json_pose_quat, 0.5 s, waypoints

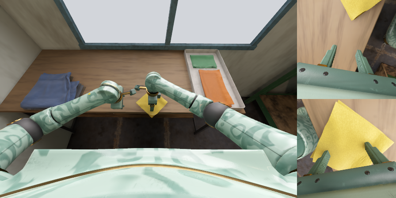R 442 -19 795, -1 2 -100, 100 1 -1, 90. L 425 152 850, 34 -2 -94, -94 0 -34, 50. Base. Head 0 60. Camera 115 0 1408, 50 0 -87, 0 -100 0
{"right": {"position": [0.442, -0.019, 0.795], "rotation": [0.008, -0.705, -0.709, -0.004], "gripper": 0.090}, "left": {"position": [0.425, 0.152, 0.850], "rotation": [0.114, -0.695, 0.697, -0.130], "gripper": 0.050}, "base": [0.000, 0.000, 0.000], "head": [0.001, 1.048]}

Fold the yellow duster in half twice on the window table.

{"right": {"position": [0.447, -0.019, 0.794], "rotation": [0.010, -0.636, -0.772, -0.003]}}
